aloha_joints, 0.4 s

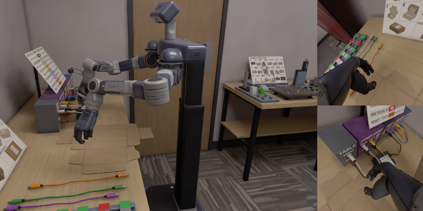R joints 27 75 -77 88 54 -104 129, 539 -119 180, 8 39 -92, 32 -88 -34, 24, tips 14 27 125, 24 66 125, 7 66 125, -10 40 66, -21 39 60. L joints 62 90 -97 102 63 -80 108, 496 308 160, 4 -28 -96, -49 -84 23, 24, tips 15 -27 124, 24 -67 125, 6 -66 125, -10 -41 66, -21 -40 59. Torso joints 647. Base. Camera 374 1292 667, -20 -92 -35, -98 21 2
[1.086, 1.565, -1.692, 1.789, 1.091, -1.399, 1.890, 0.25, 0.015, -0.027, 0.124, 0.024, -0.067, 0.125, 0.006, -0.066, 0.125, -0.010, -0.041, 0.066, -0.021, -0.040, 0.059, 0.477, 1.316, -1.337, 1.541, 0.946, -1.824, 2.244, 0.25, 0.014, 0.027, 0.125, 0.024, 0.066, 0.125, 0.007, 0.066, 0.125, -0.010, 0.040, 0.066, -0.021, 0.039, 0.060, 0.647, 0.000, 0.000, 0.000]

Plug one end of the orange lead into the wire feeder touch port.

[1.379, 1.558, -1.775, 1.881, 1.134, -0.984, 1.073, 0.25, 0.015, -0.027, 0.124, 0.024, -0.066, 0.125, 0.006, -0.066, 0.125, -0.010, -0.041, 0.066, -0.021, -0.040, 0.060, 0.478, 1.308, -1.346, 1.539, 0.938, -1.814, 2.245, 0.25, 0.015, 0.027, 0.125, 0.025, 0.066, 0.125, 0.007, 0.067, 0.125, -0.010, 0.040, 0.066, -0.021, 0.039, 0.060, 0.652, 0.000, 0.000, 0.000]
